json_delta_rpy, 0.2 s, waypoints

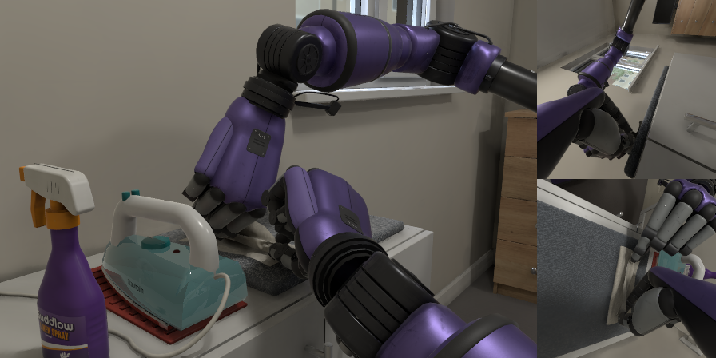R 995 -397 853, 49 -55 -68, 9 80 -59, 0, tips 27 71 216, 29 95 218, 12 79 110, -18 76 98, -39 74 88. L 879 -269 852, 47 -76 -45, 36 63 -69, 0, tips 26 -71 216, 29 -95 219, 12 -79 110, -18 -76 97, -39 -74 89. Camera 949 470 1112, -6 -98 -20, -100 7 -1

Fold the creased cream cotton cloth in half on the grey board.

{"right": {"position": {"x": 0.2, "y": 1.0, "z": 0.9}, "rotation": {"roll": -0.2, "pitch": 0.0, "yaw": 0.0}, "thumb": {"thumb_x": 1.7, "thumb_y": 20.5, "thumb_z": -7.4}, "index": {"index_x": 3.9, "index_y": -22.2, "index_z": -9.2}, "middle": {"middle_x": -0.3, "middle_y": 0.0, "middle_z": -0.3}, "ring": {"ring_x": 0.1, "ring_y": -0.4, "ring_z": 0.3}, "little": {"little_x": 0.7, "little_y": 0.0, "little_z": -0.1}}, "left": {"position": {"x": -1.2, "y": 0.0, "z": 0.5}, "rotation": {"roll": -0.2, "pitch": 0.1, "yaw": 0.0}, "thumb": {"thumb_x": 3.8, "thumb_y": -23.8, "thumb_z": -8.9}, "index": {"index_x": 4.1, "index_y": 24.2, "index_z": -10.1}, "middle": {"middle_x": -0.1, "middle_y": -0.1, "middle_z": 0.0}, "ring": {"ring_x": 0.4, "ring_y": 0.0, "ring_z": -0.3}, "little": {"little_x": 0.8, "little_y": 0.1, "little_z": 0.1}}}
